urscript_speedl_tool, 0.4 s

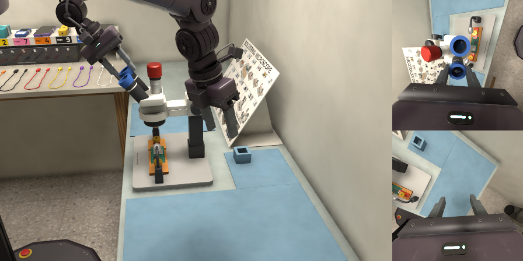R 54 389 701, 26 97 4, 66 -15 -73, 60. L -206 356 981, 57 82 6, -81 58 -8, 39. Base. Camera 655, 0 49 87, 100 1 0

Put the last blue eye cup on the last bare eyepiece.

speedl(in_tool([0.000, 0.000, 0.000, 0.00, 0.00, 0.00]), a=5) # right
rq_move(116) # right
speedl(in_tool([-0.006, 0.003, 0.000, -0.02, 0.01, -0.01]), a=5) # left
rq_move(204) # left
set_base([0.000, 0.000, 0.000])
